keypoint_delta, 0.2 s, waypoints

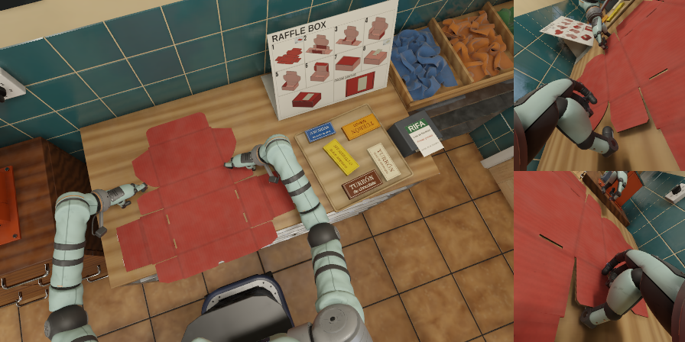R -53 1008 322, -13 99 1, -99 -13 6, 29, tips 13 11 90, 13 68 91, 5 37 63. L -367 962 215, 11 99 9, -75 14 -65, 28, tips 13 -11 90, 13 -68 91, 5 -36 63. Base. Camera 1010, 0 95 30, 100 -1 0

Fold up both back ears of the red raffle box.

R496501499495499501504500500t500501500i500500500m500500500 L490502497495500495502499501t500500500i500500500m500500500 B500500500
